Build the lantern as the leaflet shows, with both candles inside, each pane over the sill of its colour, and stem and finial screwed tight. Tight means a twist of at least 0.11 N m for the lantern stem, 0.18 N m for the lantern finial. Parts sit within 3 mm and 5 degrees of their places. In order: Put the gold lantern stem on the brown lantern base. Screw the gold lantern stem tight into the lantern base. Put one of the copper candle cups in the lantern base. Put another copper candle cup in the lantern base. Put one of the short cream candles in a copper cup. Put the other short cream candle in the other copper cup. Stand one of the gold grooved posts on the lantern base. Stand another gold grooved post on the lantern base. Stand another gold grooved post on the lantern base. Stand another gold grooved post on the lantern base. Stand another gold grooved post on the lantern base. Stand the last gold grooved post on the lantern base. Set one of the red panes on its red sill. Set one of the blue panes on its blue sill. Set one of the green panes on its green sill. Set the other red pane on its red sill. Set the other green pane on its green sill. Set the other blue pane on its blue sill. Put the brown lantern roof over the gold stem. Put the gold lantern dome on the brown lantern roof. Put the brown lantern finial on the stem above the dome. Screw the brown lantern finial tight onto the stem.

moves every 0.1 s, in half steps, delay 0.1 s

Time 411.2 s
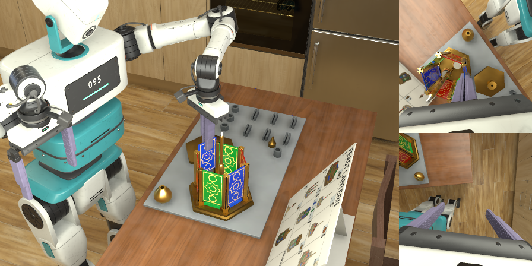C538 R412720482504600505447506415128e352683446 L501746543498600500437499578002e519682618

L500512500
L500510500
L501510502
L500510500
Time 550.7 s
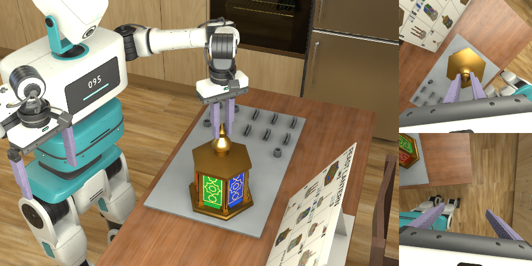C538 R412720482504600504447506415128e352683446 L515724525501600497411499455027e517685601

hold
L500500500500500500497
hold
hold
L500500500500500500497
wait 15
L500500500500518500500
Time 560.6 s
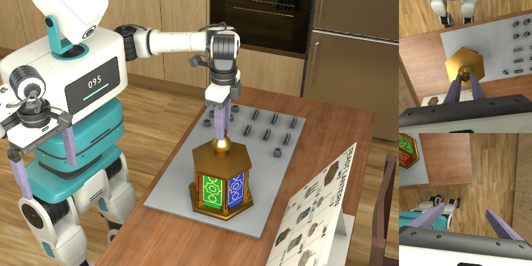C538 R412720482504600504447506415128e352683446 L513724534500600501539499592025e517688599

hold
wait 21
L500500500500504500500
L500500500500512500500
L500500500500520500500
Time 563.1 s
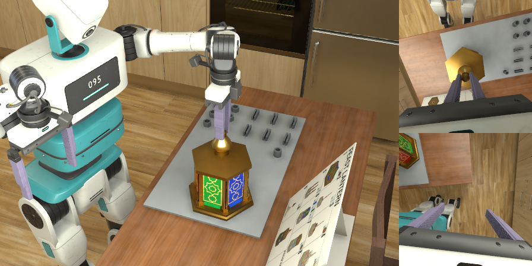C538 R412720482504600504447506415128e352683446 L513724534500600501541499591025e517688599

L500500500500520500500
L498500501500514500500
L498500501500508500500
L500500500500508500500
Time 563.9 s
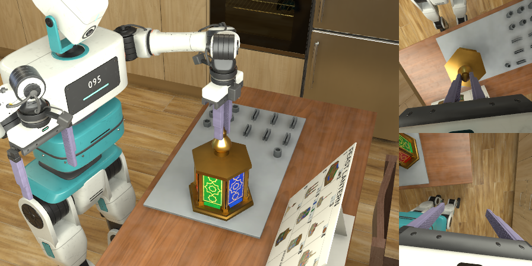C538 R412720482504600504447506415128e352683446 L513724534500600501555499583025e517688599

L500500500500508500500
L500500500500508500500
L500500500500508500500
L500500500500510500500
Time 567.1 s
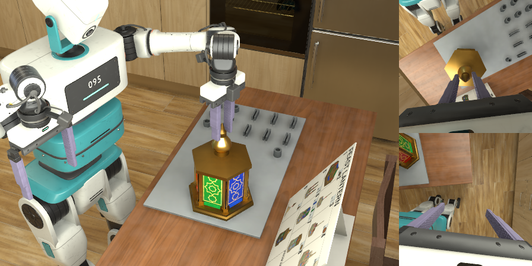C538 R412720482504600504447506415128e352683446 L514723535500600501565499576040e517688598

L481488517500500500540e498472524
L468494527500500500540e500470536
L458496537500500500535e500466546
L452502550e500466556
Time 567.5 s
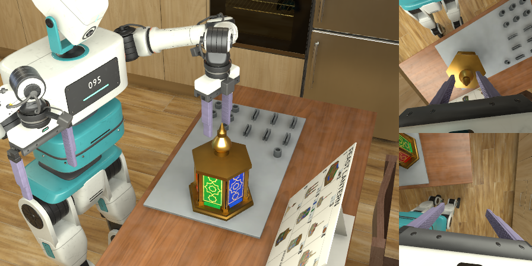C538 R412720482504600505447506415128e353683446 L510721538501600501565499576076e517682604

L453510554e496468561
L457516556e495476559
L464520558
L468522560
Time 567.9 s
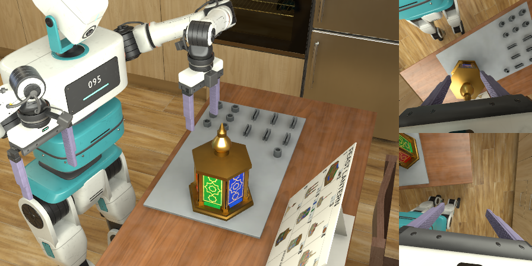C538 R412720482504600505447506415128e352683446 L499723550501600501565499576090e517675617

L469524562
L474526561501498502500
L475526560
L478524550e493510546
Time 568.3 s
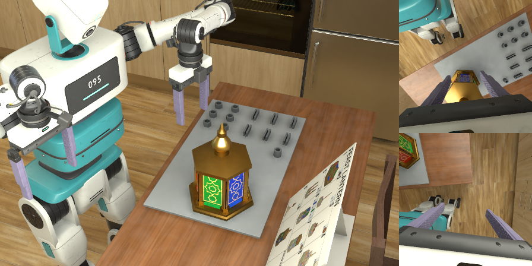C538 R412720482504600505447506415128e352683446 L493728563501600501565499576090e517678629

L482520539
L488512527
L492506516501500502500
L496504508
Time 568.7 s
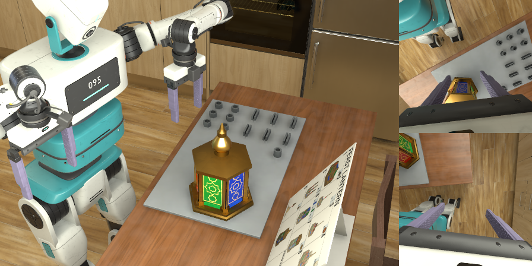C538 R412720482504600505447506415128e353683446 L489732572501600501564499577090e516680637

hold
hold
hold
hold
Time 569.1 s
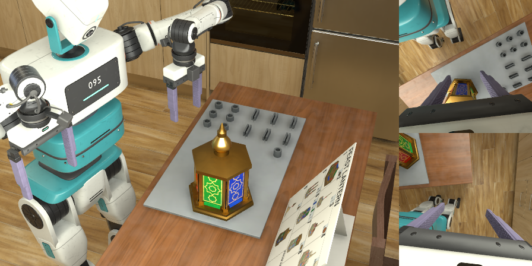C538 R412720482504600505447506415128e353683446 L488733573500600501564499577090e515681638

hold
hold
hold
hold
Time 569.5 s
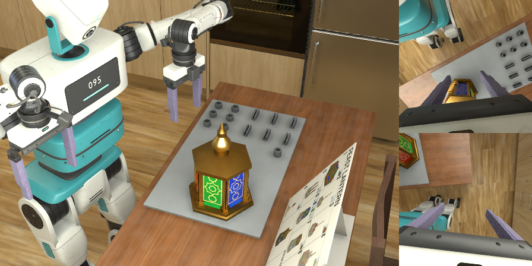C538 R412720482504600504447506415128e353683446 L488733573500600501564499577090e515681638

hold
hold
hold
hold
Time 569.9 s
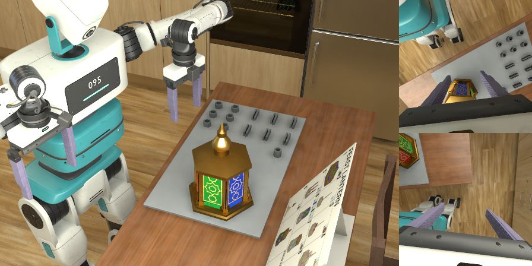C538 R412720482504600504447506415128e353683446 L488733573500600501564499577090e515681638

done
